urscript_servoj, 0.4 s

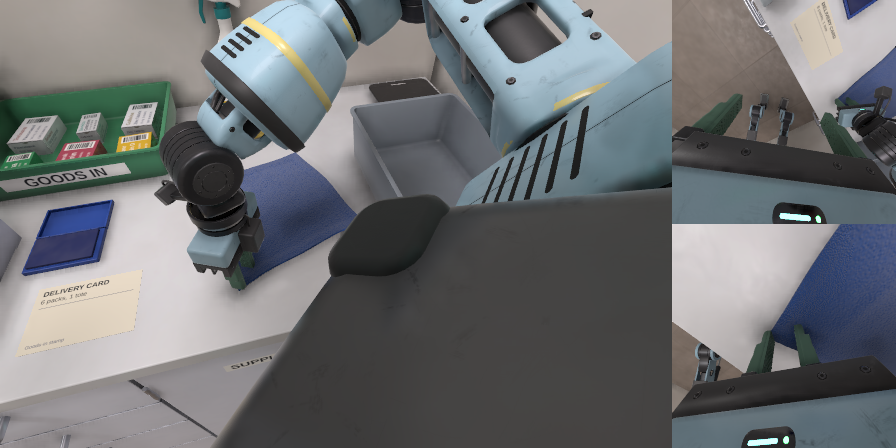R joints -29 136 44 119 96 -58 46, 450 -239 15, 0 1 -100, 34 -94 -1, 29. L joints 149 10 -92 80 115 -97 72, 498 -2 272, 0 0 -100, 0 -100 0, 110. Torso joints 311. Camera 182 -67 449, 33 -57 -75, -86 -50 0
servoj([-0.5103, 2.3775, 0.7639, 2.0798, 1.6781, -1.0085, 0.7990]) # right
rq_move(187) # right
servoj([2.6086, 0.1667, -1.5994, 1.4027, 2.0092, -1.6905, 1.2579]) # left
rq_move(0) # left
set_torso([0.311])

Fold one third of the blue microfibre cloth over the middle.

servoj([-0.5127, 2.3644, 0.7549, 2.0701, 1.6742, -1.0057, 0.7789]) # right
rq_move(234) # right
servoj([2.6082, 0.1653, -1.5997, 1.4000, 2.0090, -1.6911, 1.2565]) # left
